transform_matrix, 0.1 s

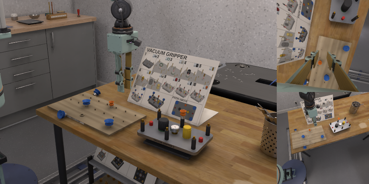R 612 435 151, 2 0 -100, 9 -100 0, 38. Base. Camera 1532 -523 650, -61 70 -37, 75 66 0
matrix: 0.996 0.088 0.016 0.612 0.088 -0.996 0.004 0.435 0.016 -0.003 -1.000 0.151; gripper: 0.038
base: 0.000 0.000 0.000

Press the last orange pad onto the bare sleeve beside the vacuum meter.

matrix: 0.991 0.132 -0.003 0.565 0.132 -0.991 0.000 0.434 -0.003 0.000 -1.000 0.139
